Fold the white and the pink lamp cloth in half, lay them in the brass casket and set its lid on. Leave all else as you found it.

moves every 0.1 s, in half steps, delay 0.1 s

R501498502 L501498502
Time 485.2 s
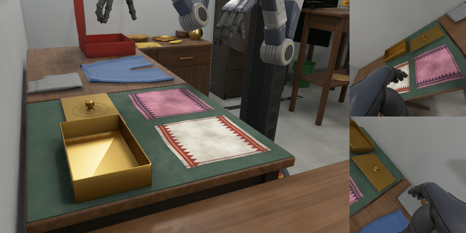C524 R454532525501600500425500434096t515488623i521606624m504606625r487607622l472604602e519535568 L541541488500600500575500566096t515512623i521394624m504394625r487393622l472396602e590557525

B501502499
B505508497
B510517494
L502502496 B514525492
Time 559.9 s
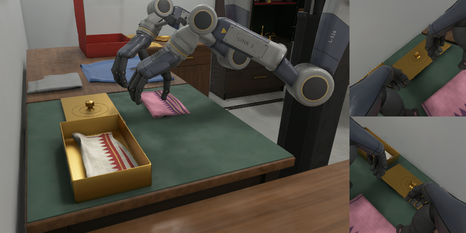C524 R471572476507599485418497442054t515512625i521581626m504581625r487582622l472584609e552560520 L484572447494599515598503519054t515488625i521419625m504418626r487418622l472415609e582558433

R505530538 L503532537
R504532532 L503534531
R502528525 L501528524
R501516514 L501516514
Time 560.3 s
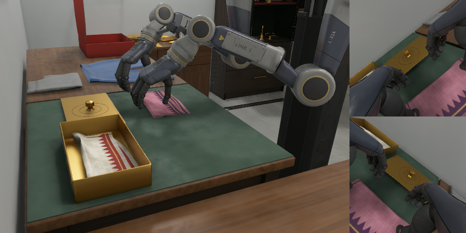C524 R472579485507599485418498443055t515512625i521581626m504582625r487582622l472584609e556561527 L485579456494599515598503519055t514488625i521419625m504418625r487418622l472415609e584558435

hold
R503500500
hold
hold
hold
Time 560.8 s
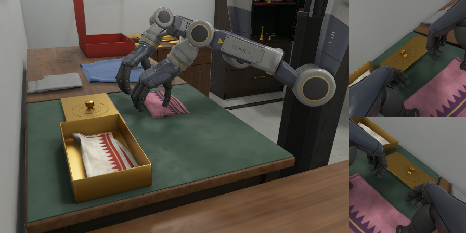C524 R472581487508599485418498443055t515512625i521581626m504582625r487582622l472584609e557561529 L484581458494599515598503519055t514488625i521419625m504418625r487418622l472415609e585559435

hold
R504498498 L503500497
hold
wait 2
R501504498 L503502500
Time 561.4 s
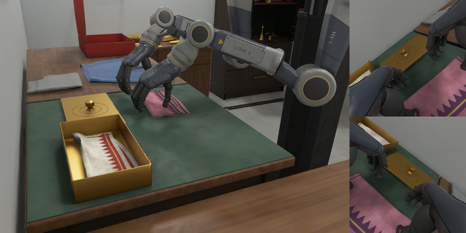C524 R472581487508599485418498443055t515512625i521581626m504582625r487582622l472584609e557561529 L485582457494599515598503519055t514488625i521419625m504418625r487418622l472415609e585559435

R501514498 L501508498
R503520497502502501500 L500514497
R504520498 L500516497
R503518500 L501514498
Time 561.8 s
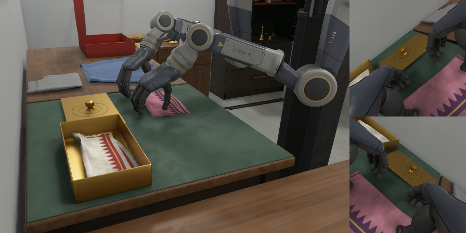C524 R472584486507599486418498443055t515512625i521581626m504582625r487582622l472584609e558561531 L484584457494599515598503519055t514488625i521419625m504418625r487418622l472415609e586559435

R503510500 L503508500
L503508500
R502506501 Lt501500500
R504506501t501500500m501500500 L504506501
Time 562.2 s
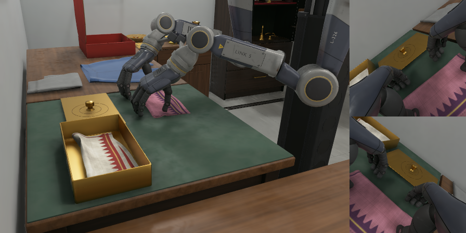C524 R472585486507599486417498444054t514512624i521581626m504582625r487582622l472584609e558561531 L484585457494599515598503519055t515488624i521419625m504418625r487418622l472415609e586559435

R509504505 L510506503
R515504507 L516504506
R516502506t501498500 L518504507
R518502507 L518504507t500503500
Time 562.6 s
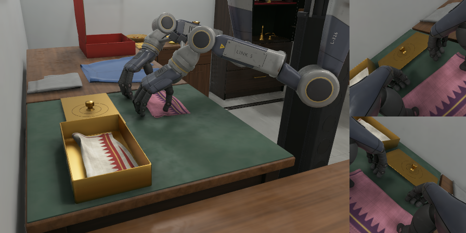C524 R474585487507599486417498444052t515515624i521581626m505582625r487582622l472584609e559561533 L486585457494599515598503519052t515485624i521419625m504418625r487418622l472415609e587559435

R516502509t501495501 L518504507t500504500
R515504507 L518504507t500505500
R516504506t500495501 L518504507t500506500
R515504504t500494500 L513504506t500506500
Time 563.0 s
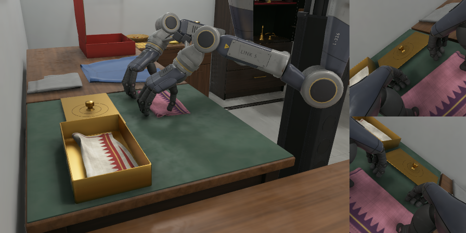C524 R476585488507599486417498444051t516515625i521581626m505582625r487582622l472584609e562560537 L489585458494599515598503519053t515486624i521419625m504418625r487418622l472415609e590560435

Rt500493500
Rt499493500 L506504502
R503504503 Lt500505501
Rt499494500
hold
Lt499504500
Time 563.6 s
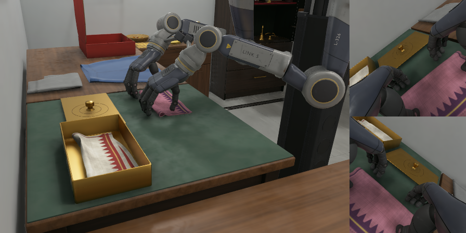C524 R477585488507599486418498444055t515511625i521581626m505582625r487582622l472584609e562560539 L490585459494599515598503519056t516489625i521419625m504418625r487418622l472415609e591560435

hold
Rt499498500i500498500m499498500r500498500l500499500 Lt499502500i500502500m500502500r500502500l500502500
R505504504t500501500i500499500m499499500r500494500l500494500 L506504502t499497500i500503500m500504500r500504500l500504500
R508504506501500498500t500508500i500496500m500498500 L510504503501500498500t499496500i500505500m500505500r500505500l500505500
R510504506t500514498i500493499m500496499r500496500l500495500 L513504503t500496500i500505500m500505500r500505500l500505500
R510504506t501519497i499490498m500493499r500497500l500497500 L512504502t500495500i500505500m500505500r500505500l500505500
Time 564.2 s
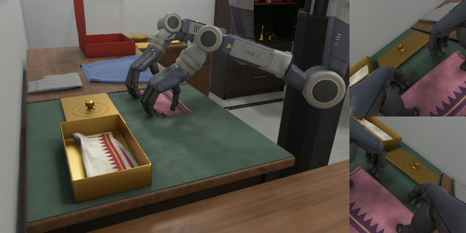C524 R478585489507599486417498444049t516516624i521578626m504582625r487577622l472579609e563560539 L491585459495599516598502519048t515486625i521423625m504422626r487422622l472420609e591560435

R510502506t501516497i500491499m500491499r500496500l500496500 L512504502t500496500i500505500m500505500r500505500l500505500
R510502506t501514497i500491499m500490499r500495500l500495500 L513504503t500495500i500505500m500506500r500505500l500505500
R510502506t500510498i500492499m500491499r500494500l500494500 L513504503t500496500i500505500m500506500r500505500l500505500
R509502505t500508498i500492498m500492499r500493500l500494500 L513504503t499496500i500505500m500506500r500505500l500505500
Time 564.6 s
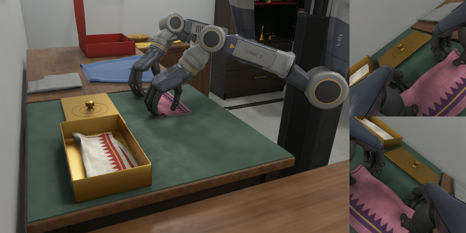C524 R480585490507599486418498444018t517536621i521566624m504572624r487573622l472573609e564559542 L492585459494599516598503519037t516480625i521429625m504427626r487428622l472427609e593560435

R507502504t500506499i500493499m500494500r500492500l501494500 L510504503t499496500m500506500
Rm500495500r500492499l501495500 Lt499496500
R503502503m500496500r500493499l500495500 Lt500494499i500504499m500503499r500506500l501505500
Rt499498502i500499501r500494499l500496500 Lt501486496i499508498m500505498r500506500l501506500
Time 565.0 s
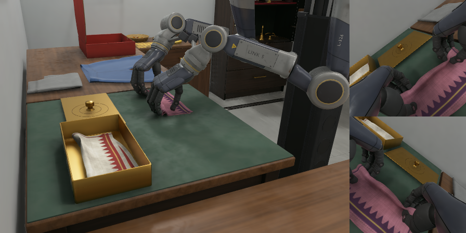C524 R481585490507599486418498443003t517543620i521559623m504564624r487565622l473566609e565559543 L493585459494599516598503519028t515475625i521433625m504431626r487433622l472431609e594560435

Rt499494503i500501501m500499501r500495500l500496500 Lt501486496i499508498m500506498r500505500l500505500
R503502503t500499501i500498500m500498501r500496500l500497500 L506502502t501485496i500508498m500506499r500503500
R509502505t500502499m500497500r500495500l500497500 L512502502t501489497i500507498m500504499l500502500
R513504506t501509497i500494499m500496499 L516502503t501492497i500506498m500504499r500504500l500503500
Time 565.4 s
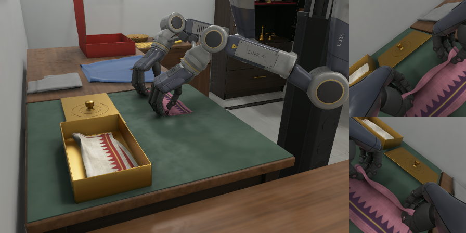C524 R481585491507599486418498443006t516539622i521559624m504562624r487561622l472561609e565559543 L494585460494599516598503519006t516460621i521442623m504437624r487438622l472437609e594560435

R514504509t501510496i500494498m500495498l500498500 L516502503t501494498i500506499m500504500r500505500l500503500
R514502509t501509497i499494498m500496499r500498500 L515502504t500494498i500507499m500503500l500503500
R515502510t501509497i499493498m500497500r500497500l500498500 L515502504t500494498i499508498m500503500r500504499
R512502507 L513502503t500492497i499509497m500503499r500504499l500503500
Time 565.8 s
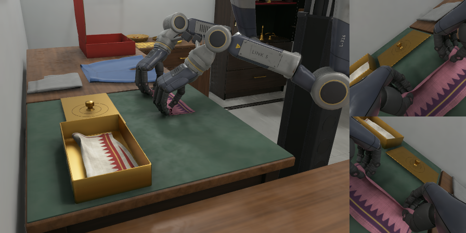C524 R483585492507599486418498443000t516544621i521557624m504558623r487558622l472559609e567558547 L496585460494599515598503519000t517456620i521443624m504441624r487441622l472441609e596561436

R508502506t501509496i500491497m500497499r500497500l500498500
Rt501510496i500490497m500496499r500496500l500498500 Li500510497m500503500r500503500l500502500
Lt501491497l500502500
Li499511496r501502500
Rt501511496i499490497m500497499r501496499l500499500 L503502500t500490497i499511496m500503499r501503500l501502500
